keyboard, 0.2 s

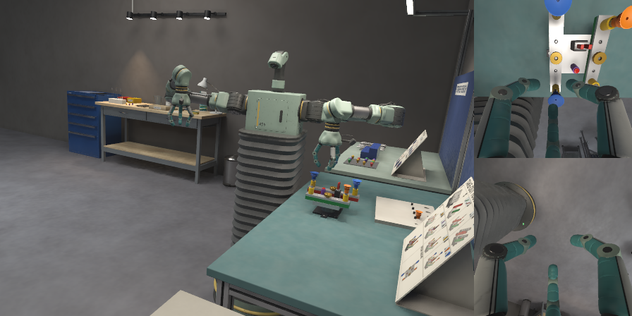R -269 244 1746, 0 100 0, -94 0 35, 63, tips 0 -39 147, 34 20 147, -34 20 147. L 408 333 1426, 0 100 1, 6 1 -100, 49, tips 0 32 146, 28 -16 146, -28 -16 146. Base. Camera 513, 2 23 97, 100 -7 0

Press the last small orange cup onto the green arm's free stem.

R> d1 x1 L> d47 s14
